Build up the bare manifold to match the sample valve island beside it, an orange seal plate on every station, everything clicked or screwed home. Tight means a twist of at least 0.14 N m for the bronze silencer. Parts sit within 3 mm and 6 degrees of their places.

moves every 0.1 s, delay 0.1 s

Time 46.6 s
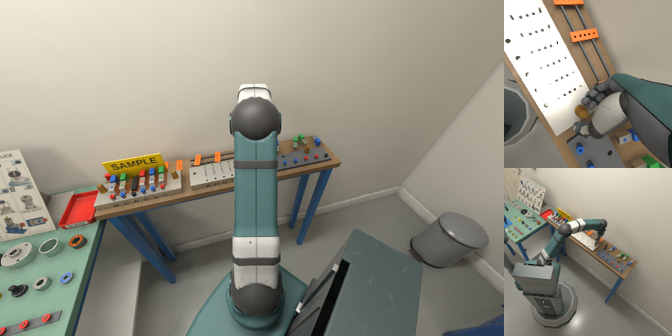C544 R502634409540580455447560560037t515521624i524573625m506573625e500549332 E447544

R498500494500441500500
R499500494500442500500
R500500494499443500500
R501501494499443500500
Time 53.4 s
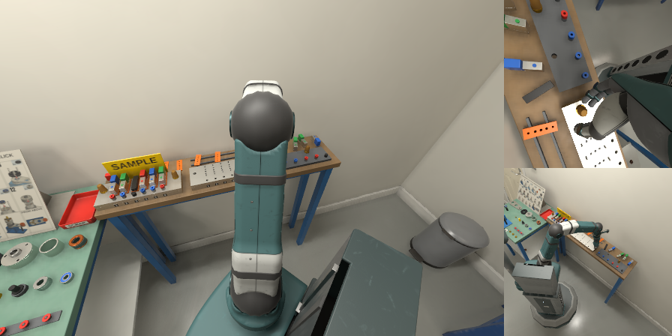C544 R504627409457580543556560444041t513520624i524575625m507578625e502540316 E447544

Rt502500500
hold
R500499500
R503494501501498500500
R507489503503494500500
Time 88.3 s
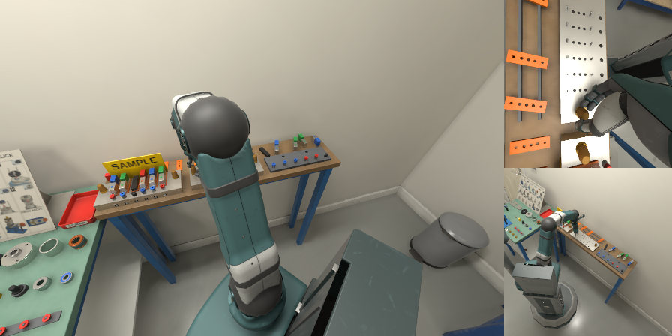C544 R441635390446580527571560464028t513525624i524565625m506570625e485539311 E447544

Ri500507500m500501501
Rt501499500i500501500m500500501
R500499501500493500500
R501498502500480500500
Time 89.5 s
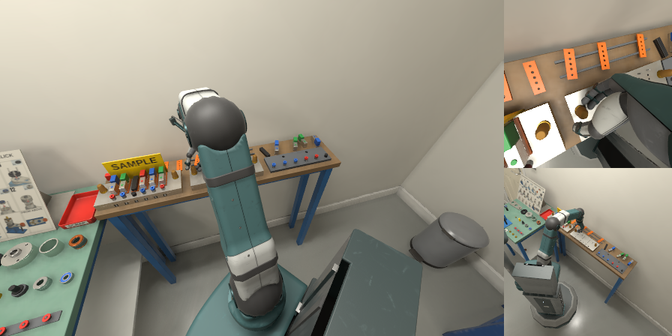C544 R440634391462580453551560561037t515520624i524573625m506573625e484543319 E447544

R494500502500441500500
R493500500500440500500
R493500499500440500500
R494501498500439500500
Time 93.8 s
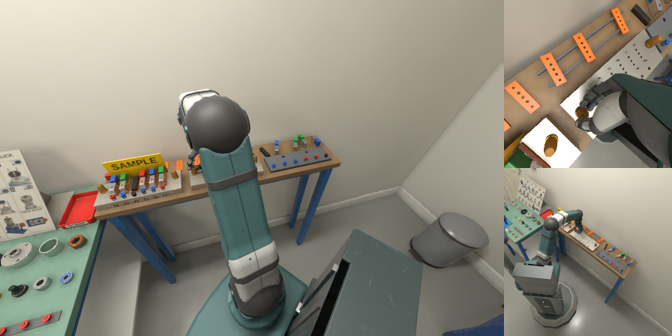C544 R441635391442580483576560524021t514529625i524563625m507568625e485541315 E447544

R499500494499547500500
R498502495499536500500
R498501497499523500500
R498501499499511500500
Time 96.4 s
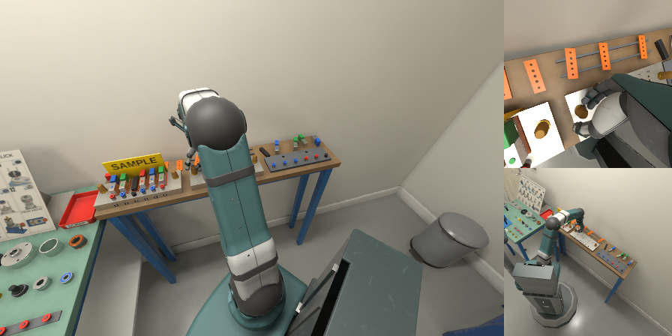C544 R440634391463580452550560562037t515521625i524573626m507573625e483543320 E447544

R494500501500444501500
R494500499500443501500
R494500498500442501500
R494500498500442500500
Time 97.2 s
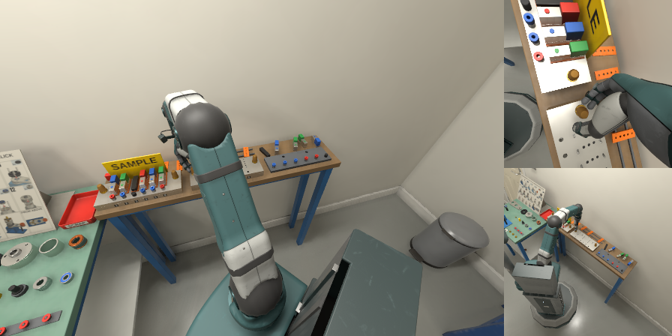C544 R439634390550580467433560544037t515521625i524573626m507573625e476548325 E447544

R499502495500461500500
R500502497500475500500
R500501499500489500500
hold
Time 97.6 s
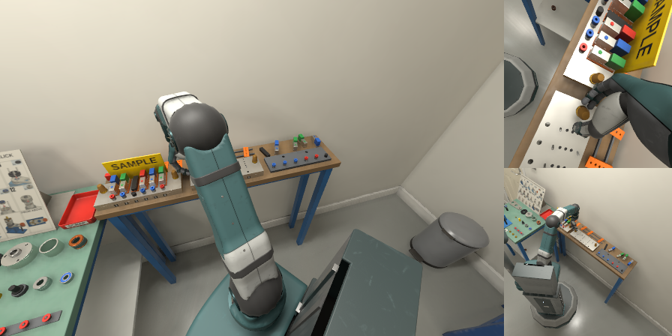C544 R439635390560580500420560500037t515521625i523572626m507573625e475547322 E447544

hold
Rt500506500i501495500m500495500
hold
Rt500506500i500494500m500495500
Rt500505500i500494500m500501500
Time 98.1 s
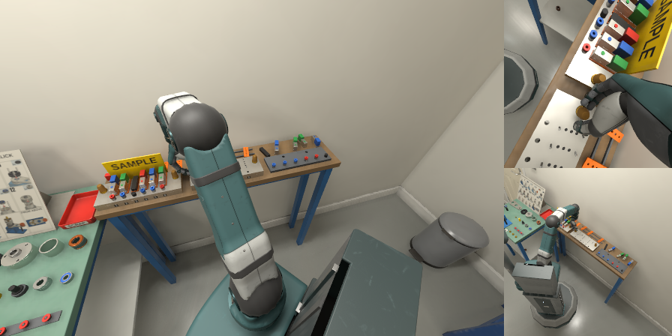C544 R439635390560580501420560498029t515525625i524568626m507570625e475547322 E447544

Rt500505500i500494500m500501500
Rt500505500i500494500
Rt500501499i499498499m500499500
Rt502515495i498492497m500492498
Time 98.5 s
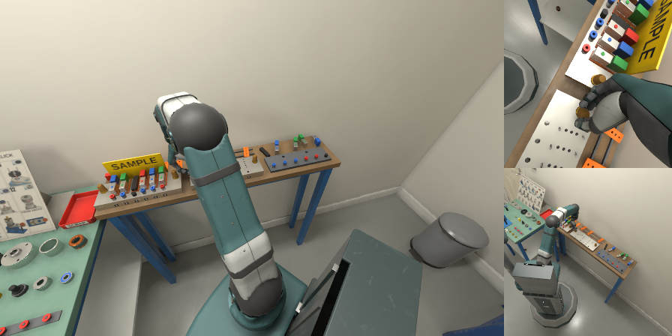C544 R439635390560580501420560498022t515529624i524563626m507570625e475547322 E447544

Rt503528489i497485494m499486495
Rt505537483i497480492m499481492
R500500501500502500500t504533485i497482493m499483493
R500500502500513500500t505536483i496481492m499482492
R500500504500527500500
R501500506499539500500
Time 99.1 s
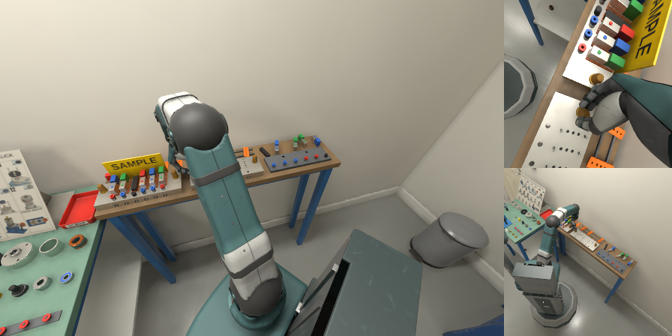C544 R439635390560580494420560508020t514531624i524563625m506569625e475547323 E447544

R502500507499545500500m500482493
R503500507499548500500
R504500506500548500500
R505500506500549500500
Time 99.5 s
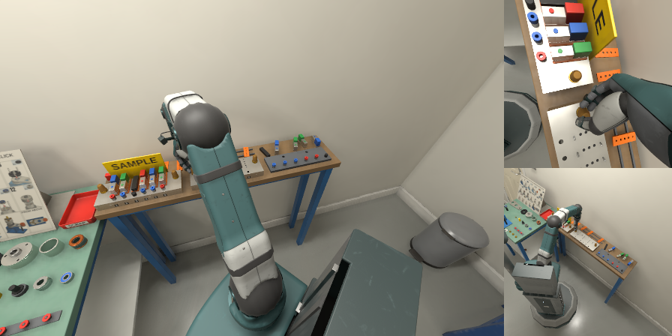C544 R439635390544580459441560554020t515531624i524563625m505569625e476548325 E447544

R506500505499548500500
R507500504499548500500
R507500503499548500500
R507500501499548500500
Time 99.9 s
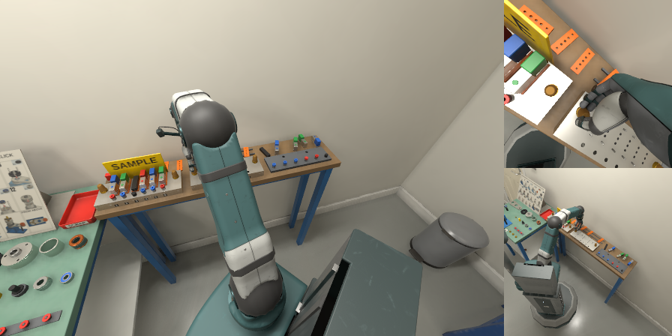C544 R439635391508581441489559580020t515531624i524563625m505569625e479547325 E447544

R507500500498547500500
R507500499498547499500
R507500498498547500500
R507500497499546500500
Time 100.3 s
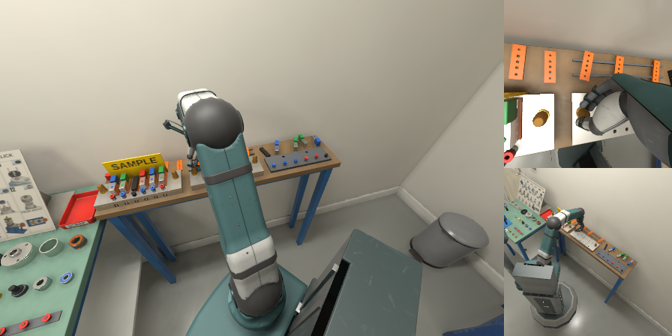C544 R440635391469580449540560569020t514531624i523562625m506569625e482544321 E447544

R507501495498545500500
R506502494497545499500
R506501493497545499500
R505501492498544499500i498488495
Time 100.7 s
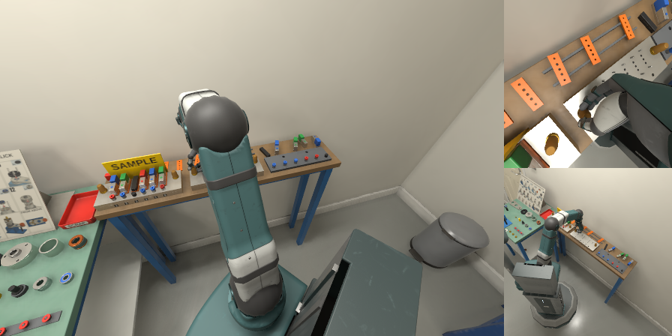C544 R440635392444580478573560532017t509531624i522557624m508570625e485541316 E447544

R504501491498542499500
R503501491498536499500t515535483i499490496m498479492
R502501492498527499500
R502501493498516499500t518535483i499492497m497478492
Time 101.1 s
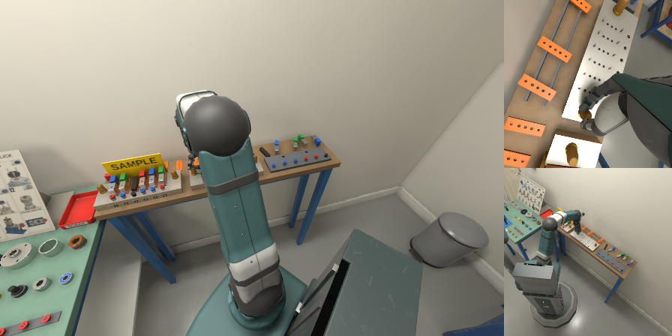C544 R441635391440579510579561489015t505532623i523553623m509571625e485540313 E447544

Rt519535483m495479492
hold
hold
R501501498500501500500t511518494i499496498m497489496
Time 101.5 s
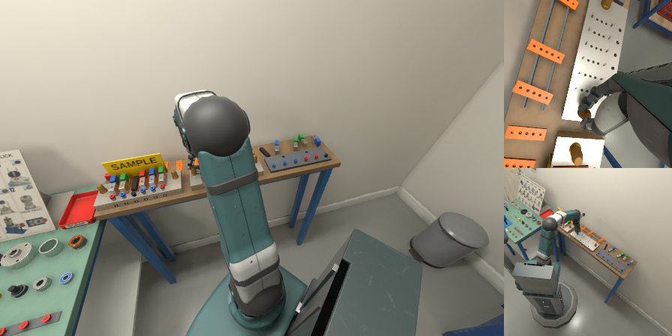C544 R441635391441580513578560483014t505533623i524553623m510572625e485540312 E447544

R500501499t499500500i500499500m501500500
R500501500t500498500i500502500m501502500
R500499500t500496500i500504500m501505500
R500492500t503488500i502514501m500511500
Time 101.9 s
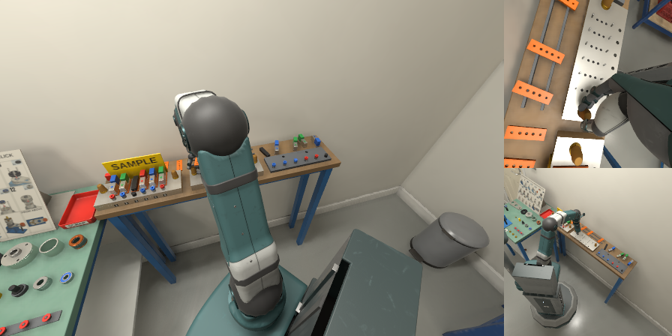C544 R441635392441580513578560482017t504531623i524554623m510572625e485540313 E447544

R500484499501500500500t508488501i502519501m499511500
R500482499t508492501i499517501m496505500
R500485500t506498501i498507501m497496500
R500491500500500500500t503501501m498492500
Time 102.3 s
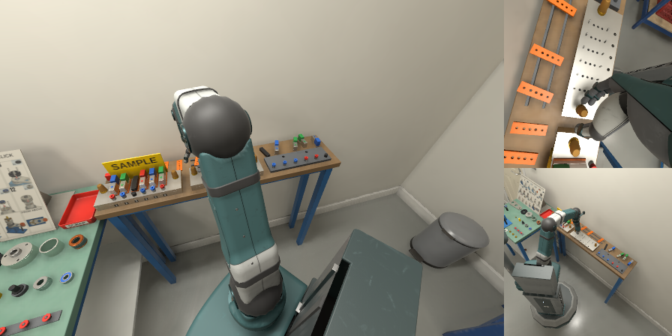C544 R441629391441580514578560482043t512520624i525574624m508582625e486539312 E447544

Rt502501501m499492500
hold
Rt501500500
hold
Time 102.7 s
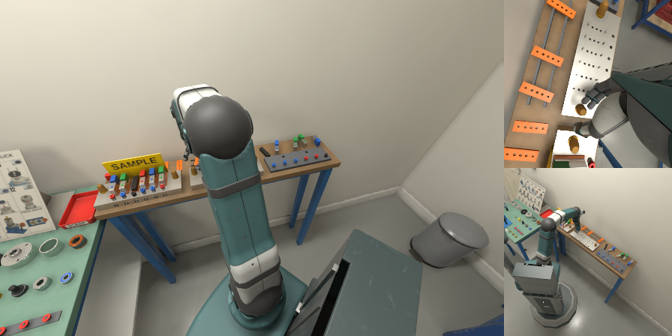C544 R441627391441580514578560482037t514521625i524573625m507573625e486539311 E447544

hold
R500490500
R500482500
R500486500
R500495500
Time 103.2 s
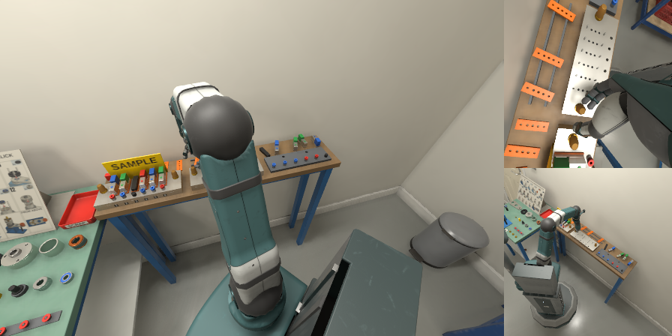C544 R441624391441580514578560482037t515521624i524573625m507573625e487538310 E447544

hold
hold
hold
Rt501497501i500505502m499496498
Rt500487501i497515502m498483487
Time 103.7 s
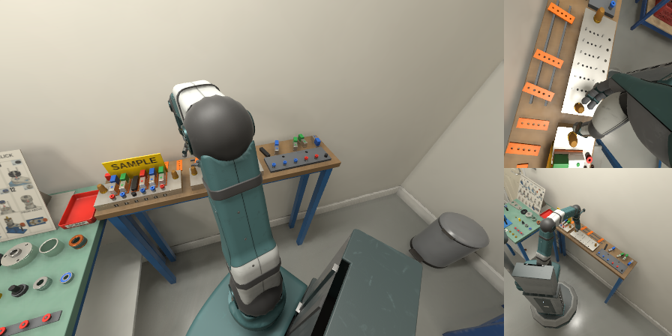C544 R441622391441580514578560482037t515521624i524573625m507573625e487538309 E447544

Rt500476500i495524500m499475471
Rt500472498i495526497m501477456
Rt500479497i494518496m501487467
Rm501499482
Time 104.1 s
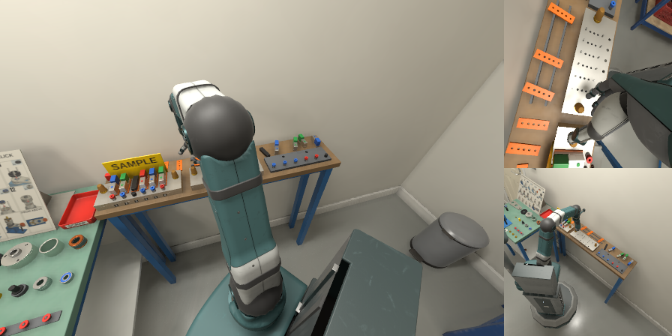C544 R441622391441580514578560482058t515499625i519597626m505547595e487538309 E447544

Rm500500492
hold
hold
hold
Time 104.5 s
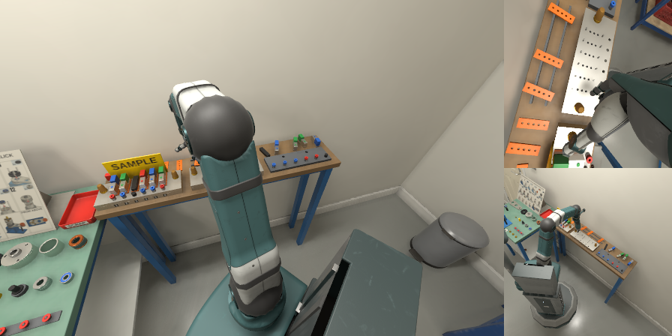C544 R441622391441580514578560482072t515488623i515606623m506544575e487538309 E447544

hold
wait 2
R500494502501497501500t501506502i500494502
R500490504503493501500t501511502i500488502
R500496509506485502500t500509501
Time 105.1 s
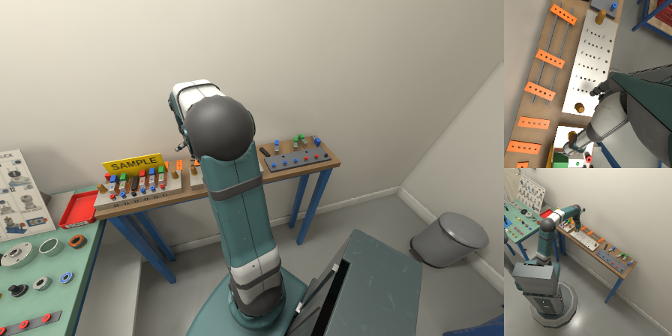C544 R441621392440579513578561485068t515491624i515603624m506544574e487538309 E447544

R499507514509477503500t500506500
R499514518512469502500t499500500
R499515520515464501500t500506501i500494501m500500499
R498516521517462499500t500502500i500499500m500499500
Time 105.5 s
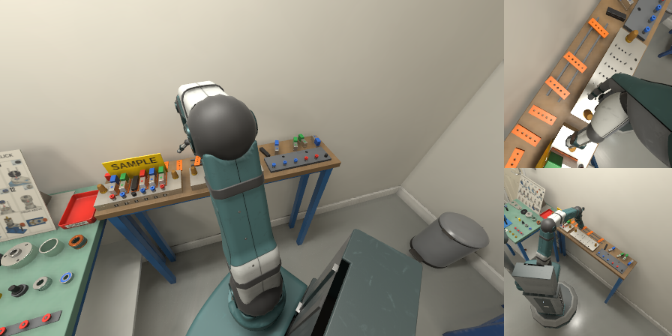C544 R440624397436577501575563522056t515498624i515594625m506544574e488538310 E447544

R497516522519462497500i500501500
R497516521520462495500m500500501
R497515520520463493500
R496515520521463491500
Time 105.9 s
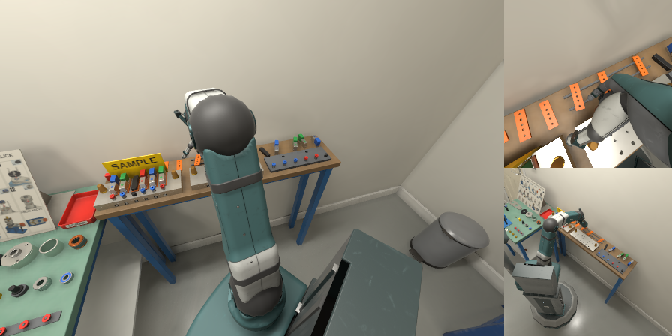C544 R439630406444582488550546573053t515500624i515594626m506543574e487539313 E447544

R496515519522464489500
R496514517521466488500
R496513515520470487500
R496510512516477489500
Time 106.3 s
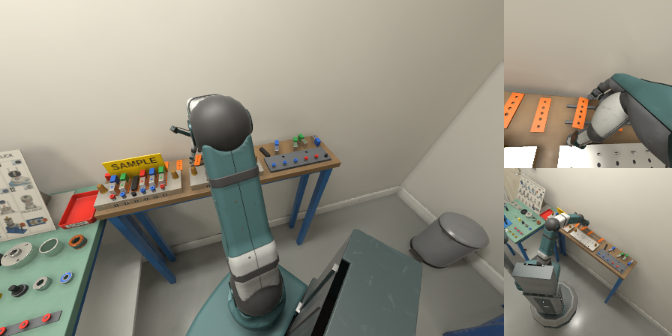C544 R438636413465593490511515598053t515500624i515594626m506544575e486542318 E447544

R497507508512484492500
R499503504506492496500
hold
hold
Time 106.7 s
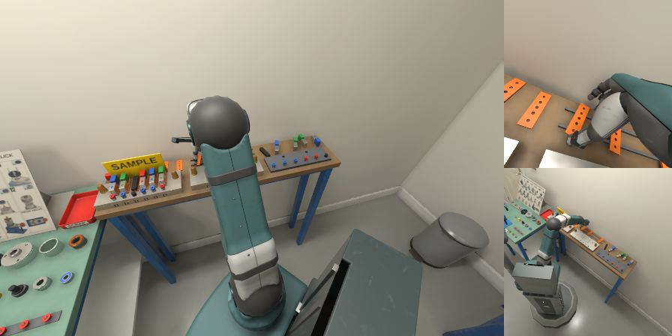C544 R437639417476597497491501600053t515500624i515594626m506544575e485543320 E447544

hold
R500507499501500501500
R501513498
R501516499
R501513500500500500500
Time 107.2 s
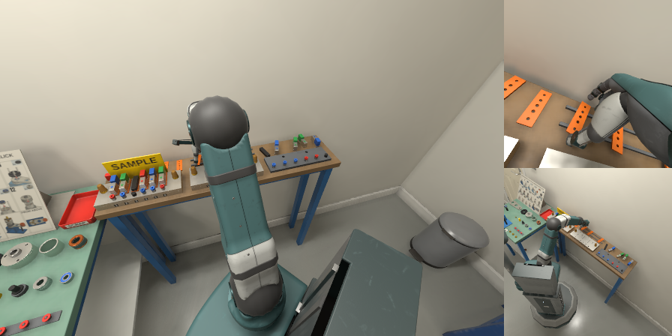C544 R437642416476597498492500600053t515500624i515594626m506544575e484543321 E447544

R500508500
hold
hold
Rt500505500i500496500
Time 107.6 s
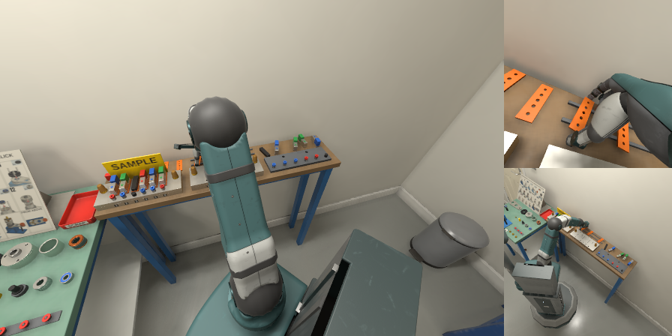C544 R437645416476597498492500600053t515500624i515594626m506544575e484544322 E447544

hold
Rt500505500i500496500
Rt500505500i500496500
Rt500505500i500496500
Rt500503500i500498500m500500499
Rt500506500i500494500m500500497
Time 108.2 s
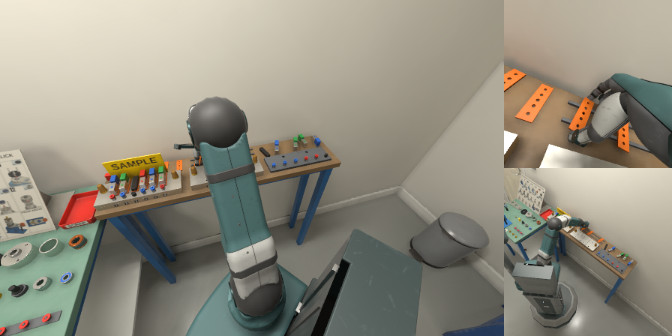C544 R437645416476597498492500600046t515505624i515589625m506544575e484544322 E447544

hold
Rt500507500i500493500m500500497
Rt500508500m500500497
Rm500500497
Rm500500497
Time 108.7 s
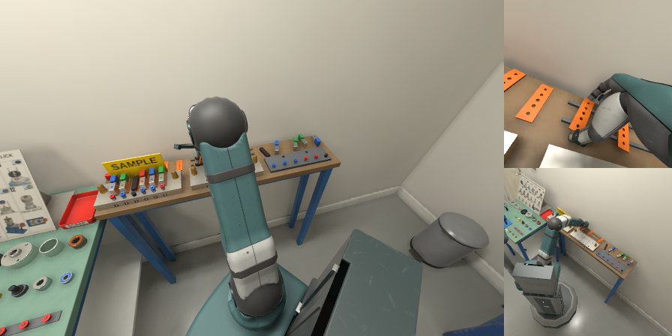C544 R437645416476597498492500600045t515506624i515589625m506544571e484544322 E447544

hold
R500500500500499499500m500500497
R499500499502491494500
R498500499504483488500
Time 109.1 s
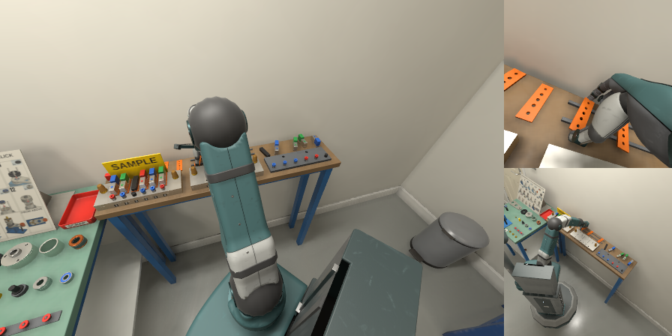C544 R438646416477597498490500599045t515506624i515589625m506544567e484544322 E447544

R497499498505477484500m500501498
R497500497505476483500
R498500498503484489500
R499500499501496497500
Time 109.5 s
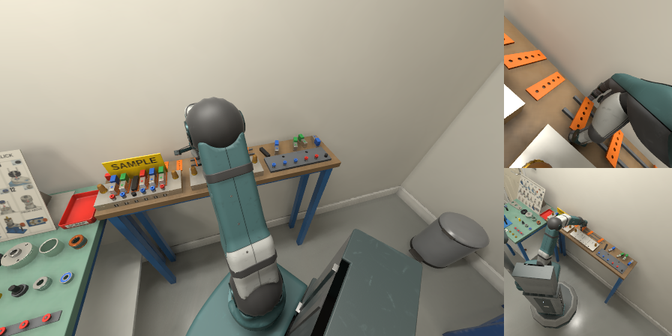C544 R437646415499600501459498591046t515506624i515589625m506545565e483545322 E447544

R501500500498506504500
R502500500496512508500
R501500500497510506500
hold
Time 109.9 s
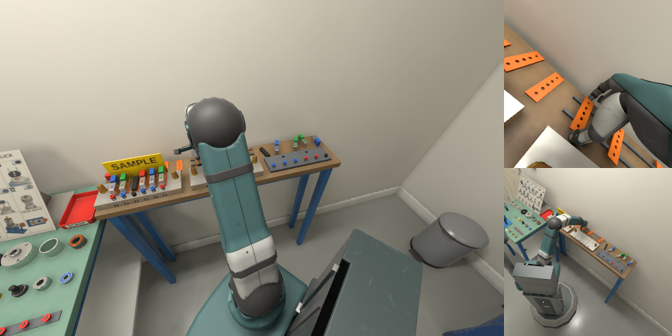C544 R438646415494600499468499595046t515506624i515589625m506545564e483545322 E447544

hold
R500500500500500500500
R500498500
R500489500
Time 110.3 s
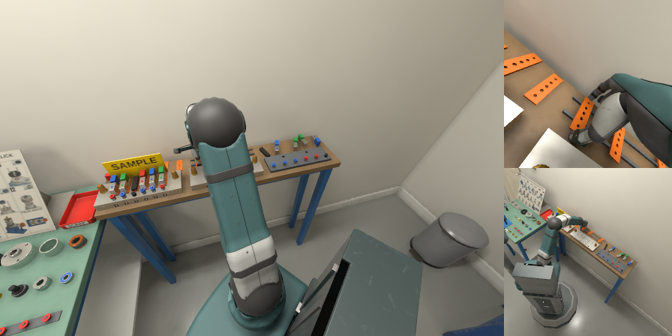C544 R438646415493600498469499595046t515506624i515589625m506545564e483545322 E447544

R501478498
R506469490
R512467480500501500500
R518476469
